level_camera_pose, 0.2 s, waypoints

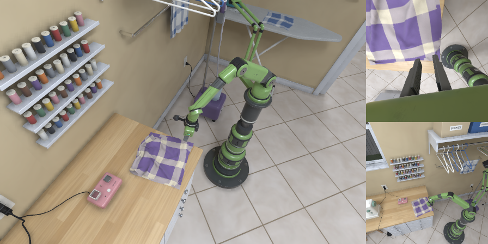R 77 1007 688, -12 99 0, 12 1 99, 26. Camera 1866, 5 78 62, 100 -6 0
R519752422488599500512501599026

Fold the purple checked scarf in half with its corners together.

R519755422490599503539502592026
